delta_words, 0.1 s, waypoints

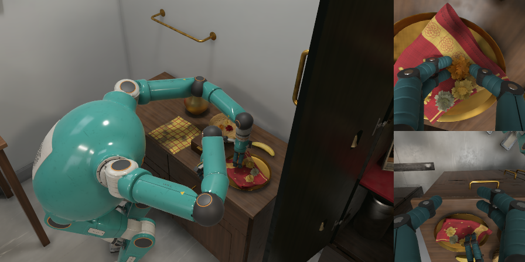R 46 1076 913, 0 100 0, -72 0 70, 52, tips 0 -35 145, 12 34 146, -12 34 147. L 182 1185 1115, 0 100 -1, 37 1 93, 26, tips 0 23 145, 12 -19 147, -12 -21 146. Base. Camera 1213, 0 67 74, 100 1 0

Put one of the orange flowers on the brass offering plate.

R close 1t500500500i500499500m500501499 L right 0 tipaway 0 close 15t500499500i500501500m500502500 B500500501
